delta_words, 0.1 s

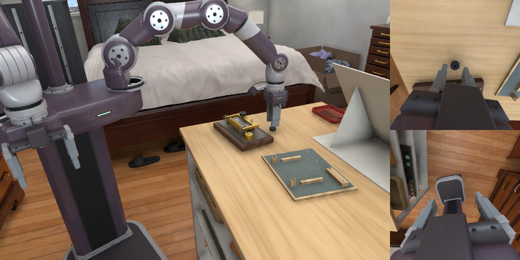R -333 320 486, 0 100 0, -81 0 -58, 94. L 260 461 946, 0 100 0, 11 0 -99, 37. Base. Camera 505, -3 45 89, 100 7 0

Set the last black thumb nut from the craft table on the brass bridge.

R right 0 L down 2 near 1 tipaway 0 B500500500
